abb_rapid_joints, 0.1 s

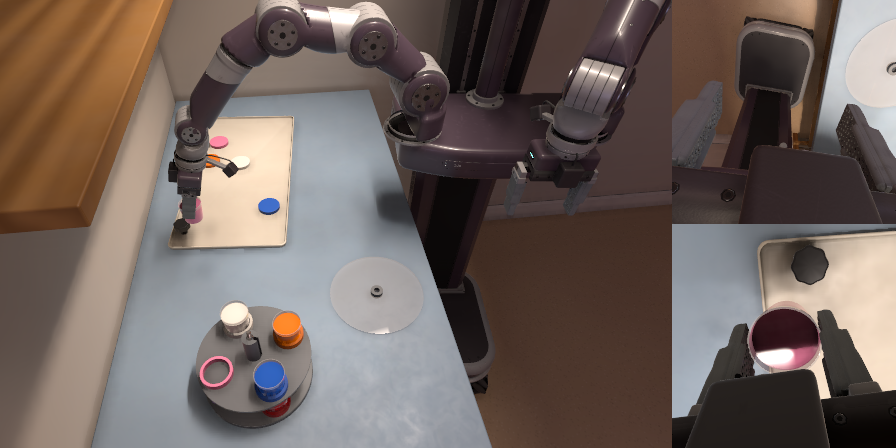R joints 80 46 21 73 -2 25 2, 145 -710 128, 3 -24 -97, -99 -15 1, 53. L joints -34 -4 36 91 0 56 34, 350 -7 323, 0 0 -100, 0 -100 0, 94. Torso joints 772. Base. Camera 914 -360 853, -70 0 -72, 0 100 0
T_ROB_R: MoveAbsJ [80.4,45.9,21.4,73.4,-1.9,25.2,2.3], vmax, fine, tool0;
T_ROB_R: g_MoveTo 52.6;
T_ROB_L: MoveAbsJ [-33.7,-3.9,36.3,91.5,0.0,56.1,33.7], vmax, fine, tool0;
T_ROB_L: g_MoveTo 94.0;
Set_torso [771.6];
Set_base [0.0,0.0,0.0];

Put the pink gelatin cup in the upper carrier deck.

T_ROB_R: MoveAbsJ [74.3,45.7,20.8,72.9,-1.7,26.6,3.8], vmax, fine, tool0;
T_ROB_R: g_MoveTo 42.6;
T_ROB_L: MoveAbsJ [-33.7,-3.9,36.3,91.5,0.1,56.1,33.6], vmax, fine, tool0;
Set_base [-0.1,0.0,0.0];
